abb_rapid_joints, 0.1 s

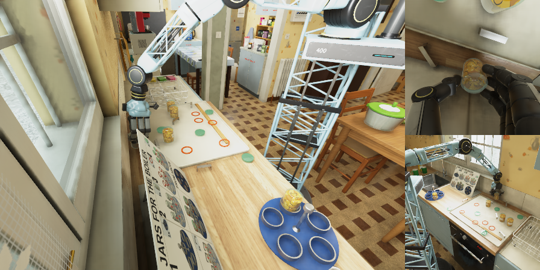R joints 52 79 -8 56 25 33 -134, 601 -743 91, 23 -13 -97, 48 88 0, 52, tips 0 -35 175, 30 28 177, 0 40 179, -30 29 176. Torso joints 874. Camera 1113 -154 589, -75 -34 -57, -43 90 2
MoveAbsJ [52.3,79.4,-7.8,56.0,25.3,33.2,-134.4], vmax, fine, tool0;
g_MoveTo 52.0;
Set_thumb [0.0,-35.1,175.1];
Set_index [30.3,28.5,176.9];
Set_middle [0.0,40.2,178.7];
Set_ring [-30.3,28.6,176.4];
Set_torso [873.7];

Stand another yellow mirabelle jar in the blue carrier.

MoveAbsJ [51.9,78.8,-8.5,56.5,26.2,33.7,-134.7], vmax, fine, tool0;
g_MoveTo 36.8;
Set_thumb [0.0,-23.6,172.2];
Set_index [30.3,25.8,176.6];
Set_middle [0.0,22.4,175.7];
Set_ring [-30.3,26.6,176.4];
